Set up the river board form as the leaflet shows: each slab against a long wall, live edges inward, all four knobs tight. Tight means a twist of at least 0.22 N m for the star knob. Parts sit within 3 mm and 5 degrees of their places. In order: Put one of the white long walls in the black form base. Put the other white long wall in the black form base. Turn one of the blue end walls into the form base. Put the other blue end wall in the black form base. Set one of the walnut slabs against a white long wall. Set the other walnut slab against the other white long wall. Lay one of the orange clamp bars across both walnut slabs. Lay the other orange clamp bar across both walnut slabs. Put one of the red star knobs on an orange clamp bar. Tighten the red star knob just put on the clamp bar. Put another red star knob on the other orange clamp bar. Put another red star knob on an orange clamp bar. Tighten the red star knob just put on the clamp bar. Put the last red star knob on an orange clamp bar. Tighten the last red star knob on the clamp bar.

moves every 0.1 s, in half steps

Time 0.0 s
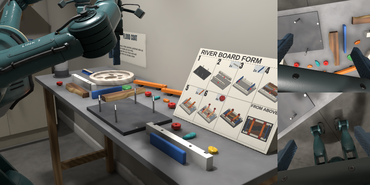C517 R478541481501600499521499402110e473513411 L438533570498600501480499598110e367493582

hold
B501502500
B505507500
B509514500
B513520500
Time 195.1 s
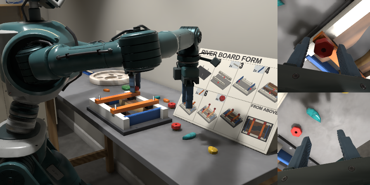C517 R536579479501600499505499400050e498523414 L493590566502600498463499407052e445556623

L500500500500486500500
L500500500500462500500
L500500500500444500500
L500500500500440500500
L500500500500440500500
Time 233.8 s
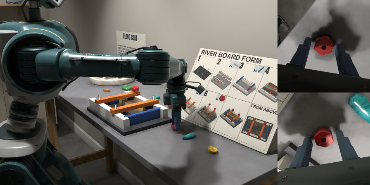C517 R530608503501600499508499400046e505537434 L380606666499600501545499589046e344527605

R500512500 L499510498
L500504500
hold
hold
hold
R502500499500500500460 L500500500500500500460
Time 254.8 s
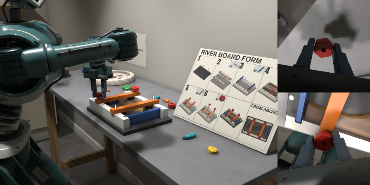C517 R456591544501600501586500450034e485529475 L381599666499600501545499589034e335526609

R500500500498602501500
R498500501500602500500
R498500501500600500500
R498500501500600500500
R498500501500602500500
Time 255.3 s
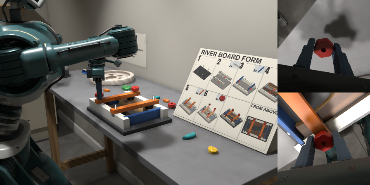C517 R456591543501600500518500402034e485526475 L381598666499600501545499589034e335526608

R498500501500602500500
R498500501500600500500
R498500501500600500500
R499500502500602500500
R499500502500602500500
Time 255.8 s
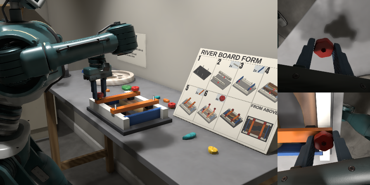C517 R455591543500600499429499429034e484524475 L381598666499600501545499589034e335526608

R499500502500602500500
R499500502501600502500
R499500502500600500500
R499500502500602500500
R499500502502602499500
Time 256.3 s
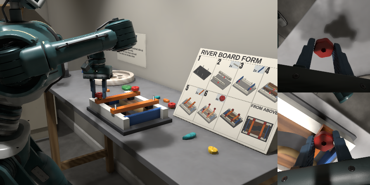C517 R455591543499600499404499528034e484521476 L381598666499600501545499589034e335526608

R499500502502602499500
R499500502500600500500
R501500502500600500500
R501500502500602500500
R501500502500602500500e493476504
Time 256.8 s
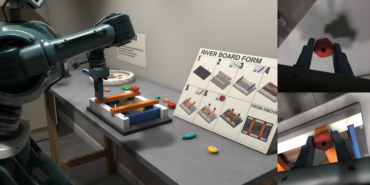C517 R454591543499600500459500591034e482518476 L381598666499600501545499589034e335526608

R501500502502602499500
R501500502500602500500
R501500502500602500500
R501500502500594500500
R501500502500558500500
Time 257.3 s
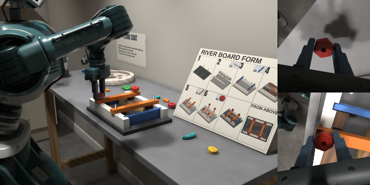C517 R454591544499600501550500587034e480512477 L381598666499600501545499589034e335526609

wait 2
R500500500500500500500
hold
R500500500500500500514
R500500500500500500512
hold
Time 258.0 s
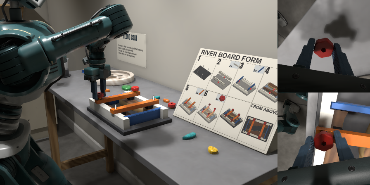C517 R454591544500600501557499582042e480511477 L381598666499600501545499589034e335526609

hold
R500500500500492500500
R500500500500456500500
R501500502500420500500
R501500502500402500500
